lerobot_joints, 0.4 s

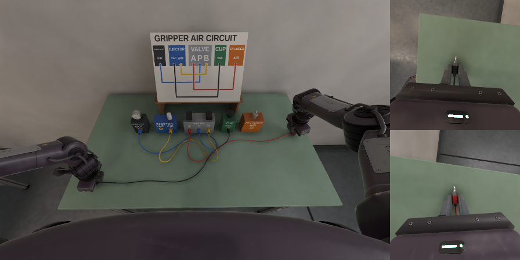R joints 75 37 -123 35 -52 4 -3, 579 -534 21, 8 -33 -94, -97 -24 0, 15. L joints 79 74 -124 107 -59 -32 35, 315 446 21, -1 34 -94, 100 4 0, 15. Torso joints 849. Base. Head 0 56. Camera 128 0 708, 56 0 -83, 0 -100 0
{"right_j1.pos": 75.2, "right_j2.pos": 36.6, "right_j3.pos": -122.8, "right_j4.pos": 35.5, "right_j5.pos": -52.0, "right_j6.pos": 4.4, "right_j7.pos": -3.1, "right_grip.pos": 14, "left_j1.pos": 79.3, "left_j2.pos": 74.2, "left_j3.pos": -123.9, "left_j4.pos": 107.2, "left_j5.pos": -59.3, "left_j6.pos": -31.8, "left_j7.pos": 34.9, "left_grip.pos": 14, "t1.pos": 849.1, "forward.pos": 0.0, "left.pos": 0.0, "turn_left.pos": 0.0, "pan.pos": 0.0, "tilt.pos": 55.5}

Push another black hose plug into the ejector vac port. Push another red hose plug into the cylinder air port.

{"right_j1.pos": 85.0, "right_j2.pos": 47.4, "right_j3.pos": -122.4, "right_j4.pos": 60.5, "right_j5.pos": -54.9, "right_j6.pos": -6.3, "right_j7.pos": -3.8, "right_grip.pos": 0, "left_j1.pos": 83.5, "left_j2.pos": 71.3, "left_j3.pos": -120.0, "left_j4.pos": 114.6, "left_j5.pos": -68.5, "left_j6.pos": -33.3, "left_j7.pos": 34.1, "left_grip.pos": 0, "t1.pos": 849.1, "forward.pos": 0.0, "left.pos": 0.0, "turn_left.pos": 0.0, "pan.pos": 0.0, "tilt.pos": 55.5}
